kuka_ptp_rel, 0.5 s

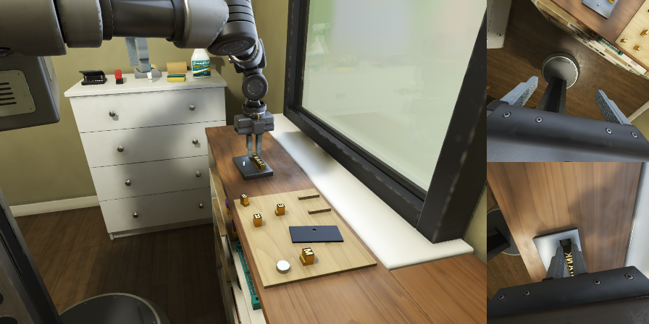R joints 89 1 -116 61 -66 11 74, 604 -83 39, 0 0 -100, 98 -20 0, 15. L joints 137 -5 -100 120 -52 32 -138, 315 -35 323, 0 0 -100, 0 -100 0, 110. Torso joints 800. Camera 172 -784 424, 44 78 -45, 87 -50 -2

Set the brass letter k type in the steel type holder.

R: PTP_REL {A1 -0.57, A2 0.11, A3 -0.05, A4 -0.13, A5 0.38, A6 -0.40, A7 -0.14}
R: GRIP(29.2)
L: PTP_REL {A1 -0.01, A2 -0.01, A3 -0.02, A4 -0.06, A5 -0.01, A6 0.03, A7 -0.05}
